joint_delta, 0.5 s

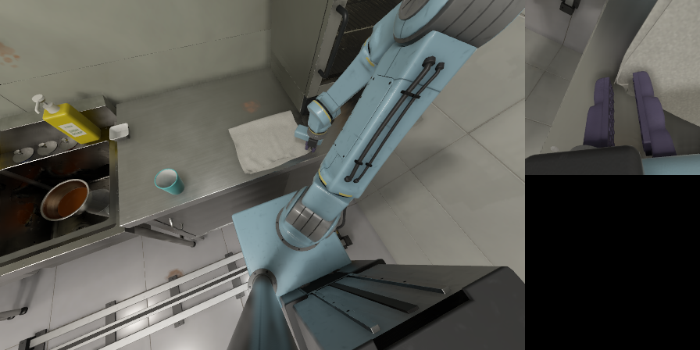R joints 59 25 33 143 -52 29 -124, 309 -172 22, -7 -5 -100, 76 65 -9, 16. Torso joints 491. Camera -1 162 607, 42 -16 -90, -36 -93 0

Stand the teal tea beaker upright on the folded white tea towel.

R577457571475578568374512
